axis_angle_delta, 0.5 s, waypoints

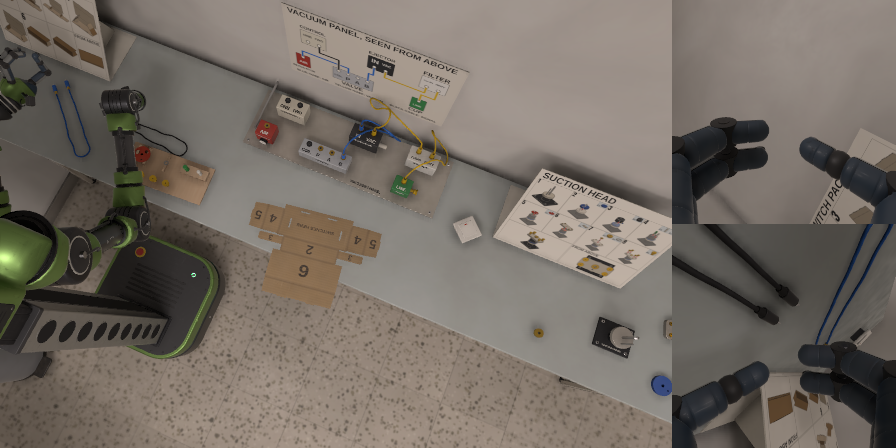R 555 123 63, -5 72 -69, -74 44 51, 22, tips 0 -20 129, 12 19 130, -12 19 130. L 534 250 323, 84 -16 51, 46 -29 -84, 23, tips 0 20 130, 12 -20 131, -12 -19 131. Base. Camera 170 -807 1438, 21 8 -97, 38 -92 0

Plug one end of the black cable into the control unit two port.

right position: -0.8 1.9 -1.4; rotation: -0.69 -0.36 0.63 42.0; gripper: 2.2; thumb: 0.0 0.0 0.0; index: 0.0 0.1 0.0; middle: 0.0 0.0 0.0
left position: 0.0 0.0 0.0; rotation: 0.36 -0.34 -0.87 0.1; gripper: 2.3; thumb: 0.0 0.1 0.0; index: 0.0 0.0 0.0; middle: 0.0 0.0 0.0
base: 0.0 0.0 0.0
